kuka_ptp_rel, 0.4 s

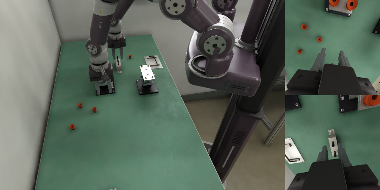R joints -11 62 15 66 0 37 -110, 547 -97 908, -1 0 -100, 86 51 -1, 31. L joints 4 51 6 103 0 20 -64, 465 221 947, 0 0 -100, -86 -51 0, 40. Torso joints 830. Base. Camera 74 808 1554, 25 -69 -68, -94 -34 -1

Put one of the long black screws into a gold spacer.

R: PTP_REL {A1 0.00, A2 -0.03, A3 0.26, A4 0.14, A5 0.04, A6 -0.78, A7 0.01}
R: GRIP(26.8)
